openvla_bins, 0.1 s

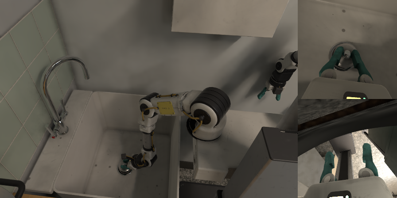R 591 -10 1097, 0 69 72, 99 8 -8, 72. L -132 356 1217, -69 33 64, 29 -69 66, 19. Camera 1718, 1 -69 -72

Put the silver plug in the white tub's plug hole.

128 128 128 128 128 128 255 128 129 130 128 128 128 2
